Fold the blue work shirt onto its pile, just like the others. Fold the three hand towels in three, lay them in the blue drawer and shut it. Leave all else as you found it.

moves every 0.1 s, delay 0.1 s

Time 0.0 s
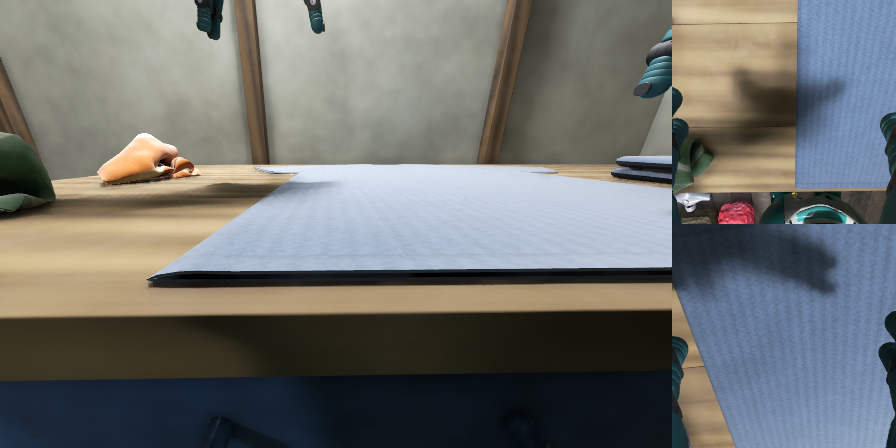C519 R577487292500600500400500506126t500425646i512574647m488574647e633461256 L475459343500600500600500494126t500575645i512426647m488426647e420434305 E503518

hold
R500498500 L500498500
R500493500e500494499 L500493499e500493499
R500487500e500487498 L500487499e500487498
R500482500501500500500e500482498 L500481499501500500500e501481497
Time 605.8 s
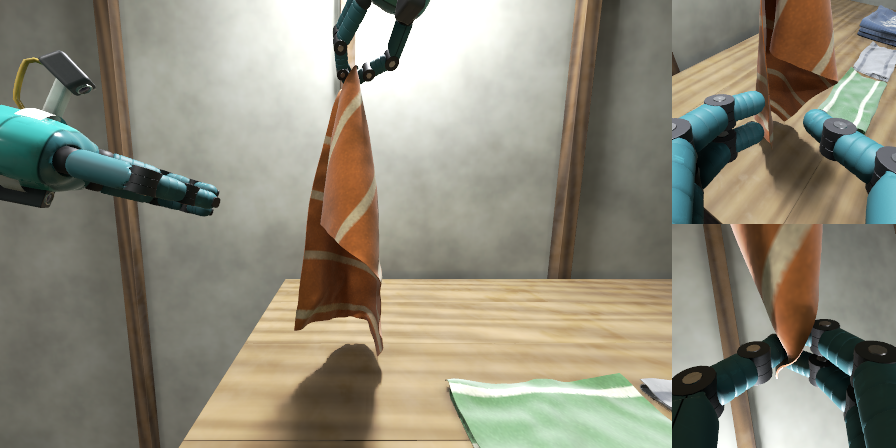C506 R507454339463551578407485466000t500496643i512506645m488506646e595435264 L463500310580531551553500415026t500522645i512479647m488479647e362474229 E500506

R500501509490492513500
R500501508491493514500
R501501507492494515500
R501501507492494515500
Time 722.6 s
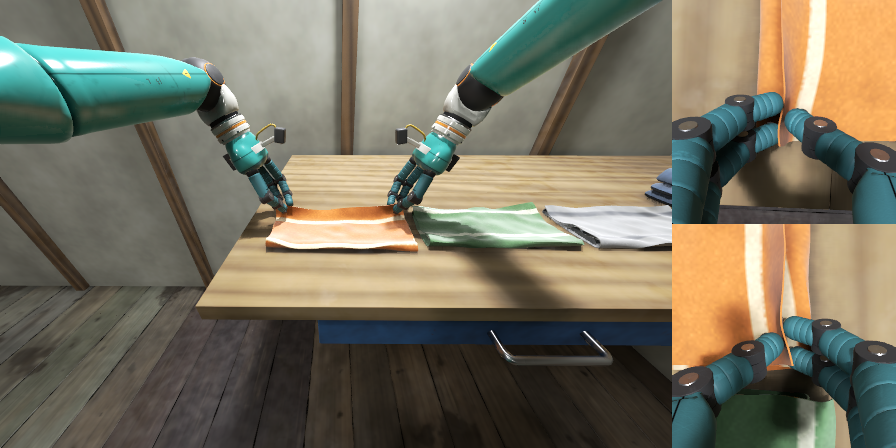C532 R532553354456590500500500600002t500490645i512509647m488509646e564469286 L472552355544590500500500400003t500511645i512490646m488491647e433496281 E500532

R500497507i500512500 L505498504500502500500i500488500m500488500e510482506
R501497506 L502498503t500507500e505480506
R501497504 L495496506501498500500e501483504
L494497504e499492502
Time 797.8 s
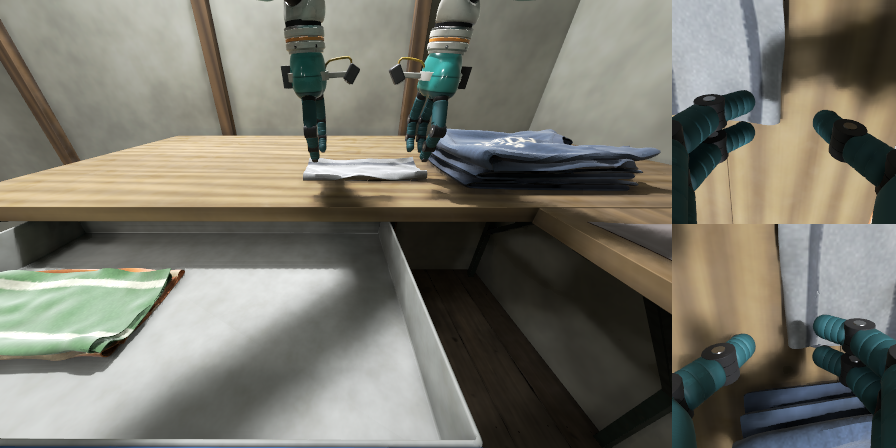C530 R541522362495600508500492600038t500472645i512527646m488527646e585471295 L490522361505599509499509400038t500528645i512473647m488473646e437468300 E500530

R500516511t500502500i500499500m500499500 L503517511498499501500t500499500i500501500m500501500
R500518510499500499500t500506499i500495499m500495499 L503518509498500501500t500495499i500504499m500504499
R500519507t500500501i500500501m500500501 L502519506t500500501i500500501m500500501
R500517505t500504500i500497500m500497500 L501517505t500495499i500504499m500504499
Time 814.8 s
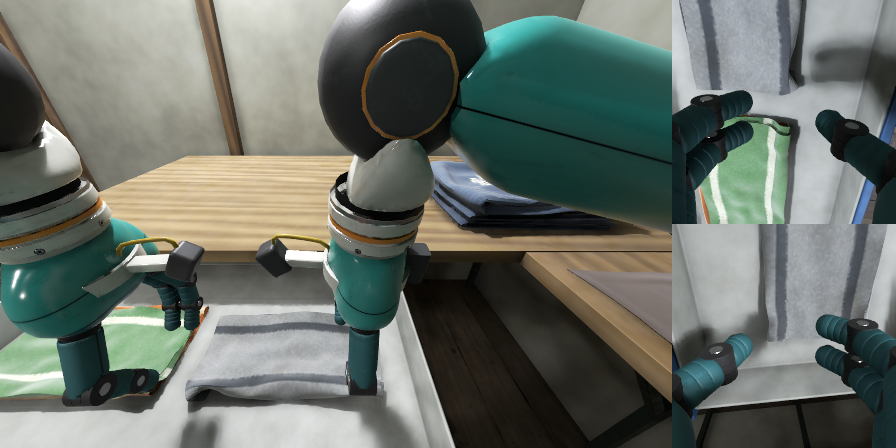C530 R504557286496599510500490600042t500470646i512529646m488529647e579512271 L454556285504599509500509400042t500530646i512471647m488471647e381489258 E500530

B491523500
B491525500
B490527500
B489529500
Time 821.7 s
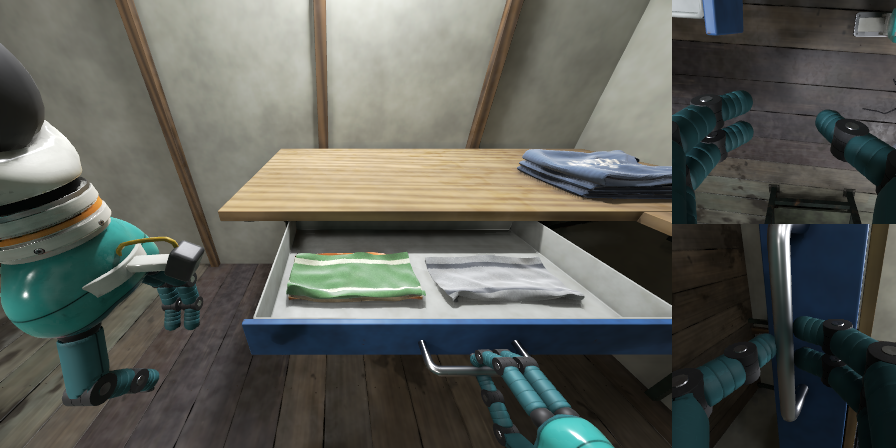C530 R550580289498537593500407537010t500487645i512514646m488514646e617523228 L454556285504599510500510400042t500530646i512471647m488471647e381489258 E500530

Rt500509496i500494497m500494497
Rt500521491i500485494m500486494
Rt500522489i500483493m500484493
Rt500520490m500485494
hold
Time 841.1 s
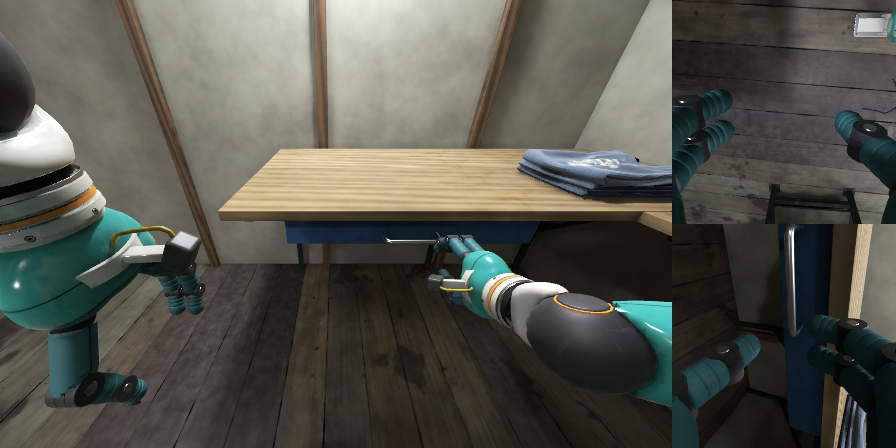C530 R551567329500541591500409541035t500473645i512525647m488525647e612517244 L454554285504599510500510400072t500545646i512457647m488456647e381488259 E500530

R501495482t500485500i500516500m500516500e508496493 L500498500t500511500i500489500m500490500
R501496491499500500500t500477500i500523500m500523500 Lt500509500
Rt500477500i500523500m500523500
hold
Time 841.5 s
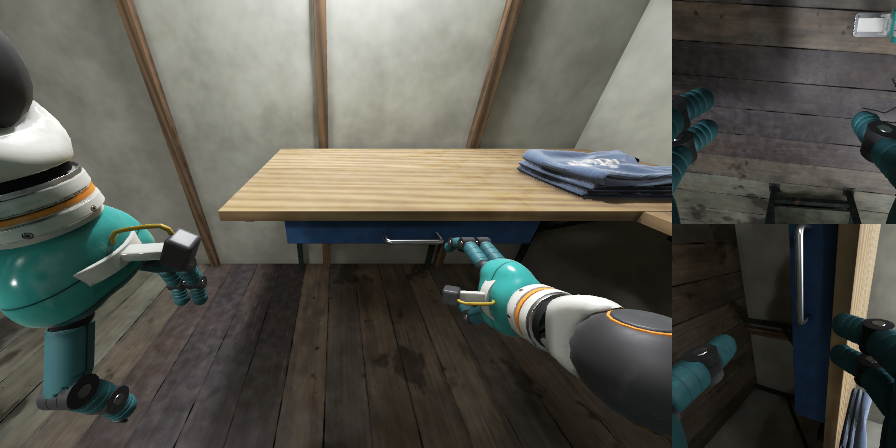C530 R552565322500544590500410544071t500455646i512543647m488543647e616515241 L454554285504599510500510400093t500556646i512446647m488446647e381488259 E500530

hold
hold
hold
hold
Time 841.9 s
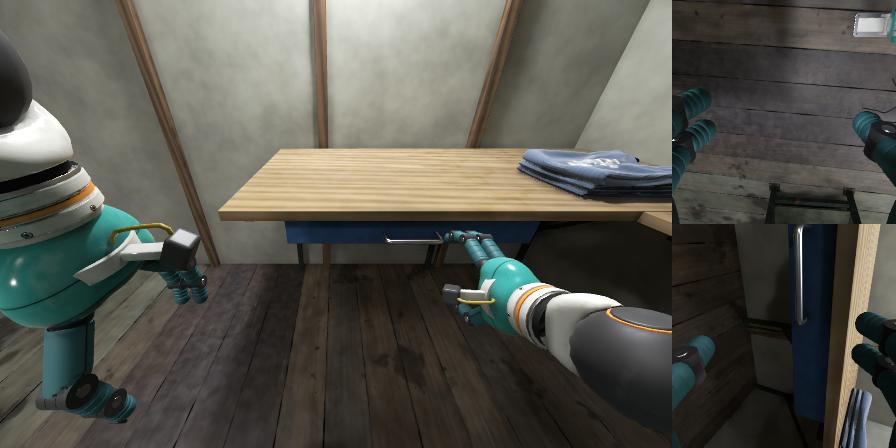C530 R552565322500544590500410544094t500444645i512555647m488555647e616515241 L454554285504599510500510400094t500556646i512445647m488445647e381488259 E500530

hold
hold
hold
hold
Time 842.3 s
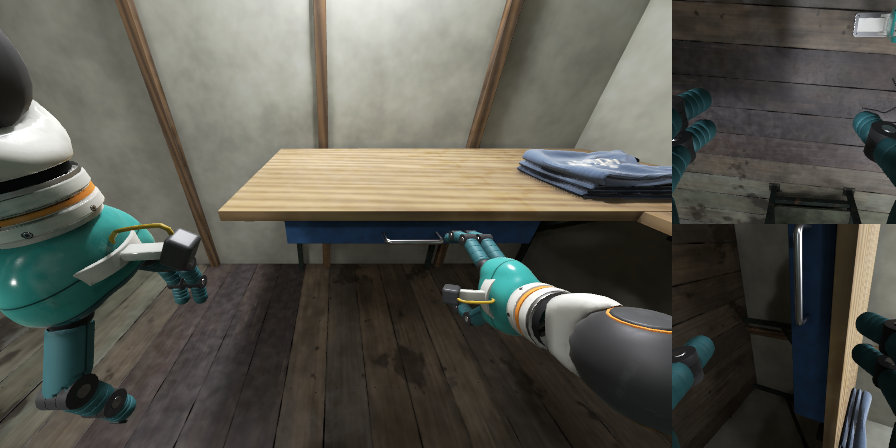C530 R552565322500544590500410544094t500444645i512555647m488555647e616515241 L454554285504599510500510400094t500556646i512445647m488445647e381488259 E500530

hold
hold
hold
hold
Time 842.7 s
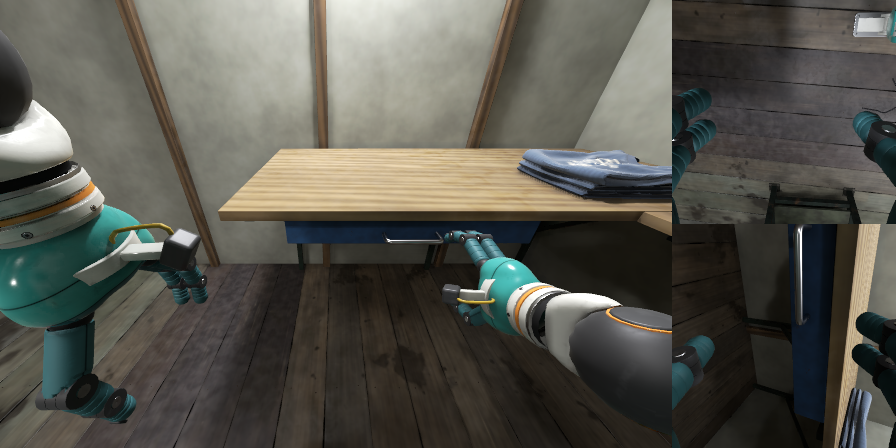C530 R552565322500544590500410544094t500444645i512555647m488555647e616515241 L454554285504599510500510400094t500556646i512445647m488445647e381488259 E500530

done
